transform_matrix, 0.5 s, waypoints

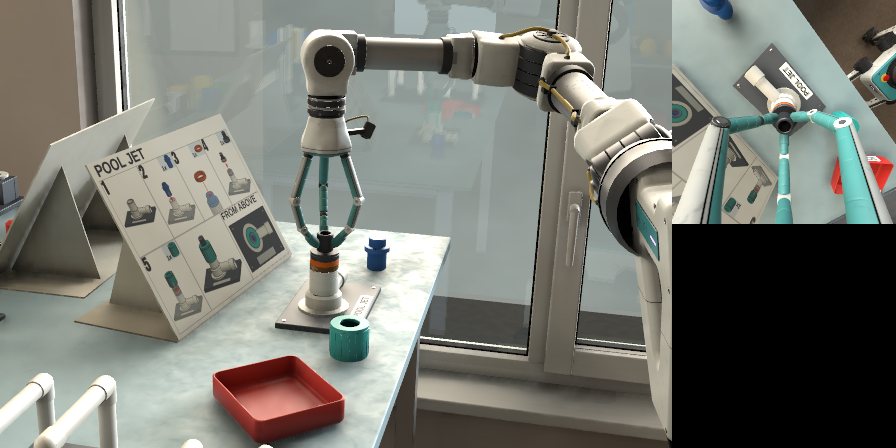R 505 -462 130, 0 0 -100, -18 98 0, 20, tips 0 -16 199, 15 9 199, -14 9 199. Base. Camera 334 989 638, 10 -94 -31, -99 -11 2
matrix: -0.984 -0.178 -0.003 0.505 -0.178 0.984 0.001 -0.462 0.003 0.002 -1.000 0.130; gripper: 0.020; thumb: 0.000 -0.016 0.199; index: 0.015 0.009 0.199; middle: -0.014 0.009 0.199
base: 0.000 0.000 0.000

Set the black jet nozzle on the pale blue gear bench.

matrix: -0.984 -0.178 -0.003 0.507 -0.178 0.984 0.001 -0.463 0.003 0.002 -1.000 0.139; gripper: 0.006; thumb: 0.000 0.000 0.193; index: -0.005 -0.003 0.191; middle: 0.006 -0.004 0.191
